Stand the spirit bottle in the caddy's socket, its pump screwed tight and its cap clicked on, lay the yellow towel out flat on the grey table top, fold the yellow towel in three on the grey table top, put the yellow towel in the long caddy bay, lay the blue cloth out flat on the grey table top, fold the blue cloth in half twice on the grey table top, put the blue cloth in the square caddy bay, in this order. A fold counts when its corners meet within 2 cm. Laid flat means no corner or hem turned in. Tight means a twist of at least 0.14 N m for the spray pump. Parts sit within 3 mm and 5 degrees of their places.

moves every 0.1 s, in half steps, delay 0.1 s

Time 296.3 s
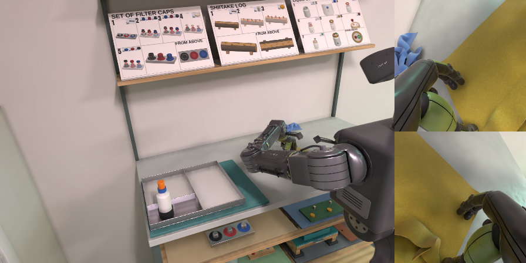C524 R648668503500600501545499589071t515504624i524590625m506590625r490540566l479539560e712620490 L605668535500600501429501430065t515493624i524414626m506413626r490460566l479461560e545622456

hold
R500504497501500499500
L499506499
hold
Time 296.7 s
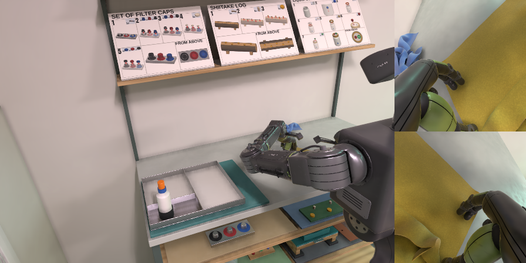C524 R648668503501600501545499589071t515504624i524590625m506590625r490540566l479539560e712620490 L605668535501600502429502430065t515493624i524414626m506414625r490460566l479461560e544622456

Rm499500501
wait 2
Lt501494500i500502500m500503500
Lt501482499i499508500m500509499r500500498l500500498
Lt502470496i499514499m500514497r500500497
Lt502470495i499514498m499514497l501500497
